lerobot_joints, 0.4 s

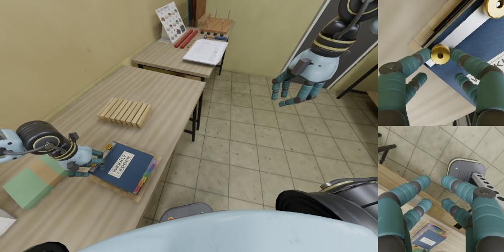R joints -15 102 42 117 -66 107 27, 357 -349 316, 0 0 -100, -99 -17 0, 12, tips 18 -21 131, 19 8 131, -19 8 131, -19 -21 131. L joints -26 116 4 129 -86 57 -30, 352 324 79, 0 0 -100, 27 -96 0, 22, tips 19 18 131, 19 -20 133, -19 -28 131, -19 28 131. Torso joints 730. Base. Camera 125 -13 571, 59 -11 -80, -18 -98 0
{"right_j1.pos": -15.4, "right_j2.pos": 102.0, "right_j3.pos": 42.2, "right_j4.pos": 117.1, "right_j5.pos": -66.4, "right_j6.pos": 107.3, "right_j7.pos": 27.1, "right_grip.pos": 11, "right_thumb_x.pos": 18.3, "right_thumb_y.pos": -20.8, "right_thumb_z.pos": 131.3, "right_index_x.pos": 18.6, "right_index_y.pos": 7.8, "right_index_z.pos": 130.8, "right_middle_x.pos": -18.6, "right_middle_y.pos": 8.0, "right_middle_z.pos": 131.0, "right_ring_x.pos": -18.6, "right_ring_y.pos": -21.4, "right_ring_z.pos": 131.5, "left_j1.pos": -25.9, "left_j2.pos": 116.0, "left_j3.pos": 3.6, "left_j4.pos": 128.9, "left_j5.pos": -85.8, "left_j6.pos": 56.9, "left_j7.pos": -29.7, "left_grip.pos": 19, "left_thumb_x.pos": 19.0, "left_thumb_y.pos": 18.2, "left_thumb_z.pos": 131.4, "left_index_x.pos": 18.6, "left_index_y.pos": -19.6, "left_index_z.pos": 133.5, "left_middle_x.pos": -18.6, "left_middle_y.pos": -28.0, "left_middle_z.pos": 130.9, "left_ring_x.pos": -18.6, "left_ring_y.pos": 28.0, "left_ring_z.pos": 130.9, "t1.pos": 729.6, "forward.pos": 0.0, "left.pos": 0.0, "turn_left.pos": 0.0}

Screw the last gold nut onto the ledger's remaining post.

{"right_j1.pos": -15.4, "right_j2.pos": 102.0, "right_j3.pos": 42.2, "right_j4.pos": 117.0, "right_j5.pos": -66.5, "right_j6.pos": 107.3, "right_j7.pos": 27.1, "right_grip.pos": 11, "right_thumb_x.pos": 18.2, "right_thumb_y.pos": -20.8, "right_thumb_z.pos": 131.4, "right_index_x.pos": 18.6, "right_index_y.pos": 7.7, "right_index_z.pos": 130.8, "right_middle_x.pos": -18.6, "right_middle_y.pos": 7.9, "right_middle_z.pos": 131.1, "right_ring_x.pos": -18.6, "right_ring_y.pos": -21.4, "right_ring_z.pos": 131.4, "left_j1.pos": -23.0, "left_j2.pos": 113.5, "left_j3.pos": 1.0, "left_j4.pos": 128.3, "left_j5.pos": -86.6, "left_j6.pos": 58.6, "left_j7.pos": -64.4, "left_grip.pos": 5, "left_thumb_x.pos": 18.7, "left_thumb_y.pos": 13.9, "left_thumb_z.pos": 130.4, "left_index_x.pos": 18.6, "left_index_y.pos": -10.0, "left_index_z.pos": 130.8, "left_middle_x.pos": -18.6, "left_middle_y.pos": -28.1, "left_middle_z.pos": 130.7, "left_ring_x.pos": -18.6, "left_ring_y.pos": 28.1, "left_ring_z.pos": 130.7, "t1.pos": 729.6, "forward.pos": 0.0, "left.pos": -0.1, "turn_left.pos": 0.0}
